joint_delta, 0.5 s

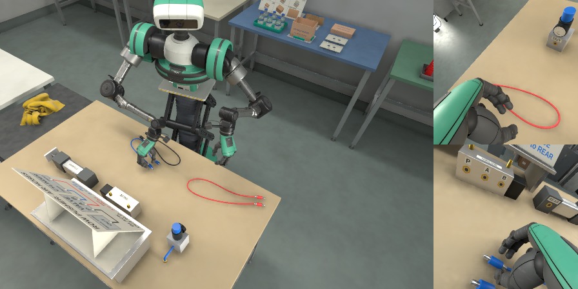R joints 50 24 -84 101 12 -92 113, 444 -23 27, 8 12 -99, 84 -55 0, 25, tips 15 27 124, 24 67 126, 6 67 125, -10 41 66, -21 39 59. L joints 10 50 5 122 46 -102 75, 428 332 207, -2 -43 -90, -63 -70 34, 24, tips 15 -27 125, 24 -66 125, 6 -67 125, -10 -40 66, -21 -39 60. Torso joints 324. Base. Camera 1195 549 1184, -64 -18 -74, -32 95 4

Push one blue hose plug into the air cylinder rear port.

R489495494479488518504491t500504500i500494500m500495500l500500500 L501500499499500500499500t500500500i500500501m500500501r500500500l500500501 B500500500
